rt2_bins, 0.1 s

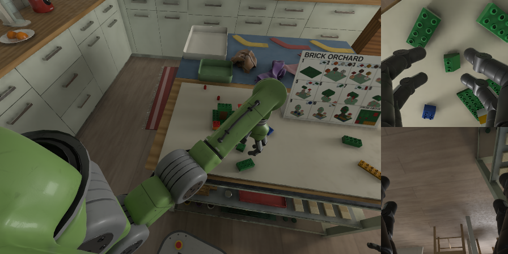R 306 -528 824, 3 -20 -98, 99 12 0, 126, tips 18 -74 147, 18 74 147, -18 74 147, -18 -74 147. L 504 -22 954, 1 -1 -100, 27 96 0, 44, tips 19 30 147, 18 -30 147, -18 -30 147, -18 30 147. Base. Head 24 52. Camera 101 28 1512, 56 25 -79, 40 -92 0

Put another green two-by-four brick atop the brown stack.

0 128 128 128 128 128 128 0 128 128 128 128 128 128 128 128 128 128 128 128 120 123 122 129 130 103 166 128 128 128 128 128 128 128 128 128 128 128 128 128 128 128 128 128
